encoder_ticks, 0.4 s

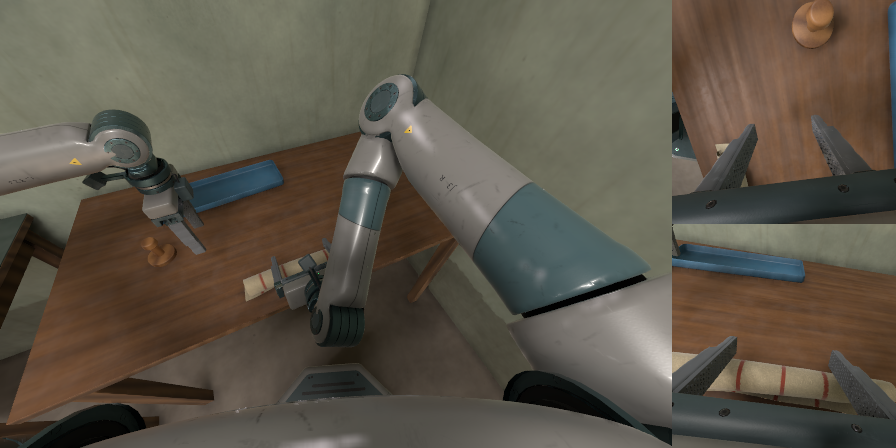R joints 96 -12 -136 140 -162 108 146, 449 66 865, 82 30 -49, 35 -94 0, 126. L joints 93 61 -93 125 -89 89 -7, 485 315 914, -1 0 -100, 94 34 0, 75. Torso joints 656. Base. Camera 131 -2 1375, 62 -4 -78, -6 -100 0
3140,1911,504,3647,207,3274,3706,126,3110,2745,984,3472,1035,3059,1974,75,656,0,0,2048

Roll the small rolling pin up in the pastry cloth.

3146,1923,476,3562,180,3177,3693,126,3109,2745,984,3472,1034,3058,1974,75,657,0,0,2048
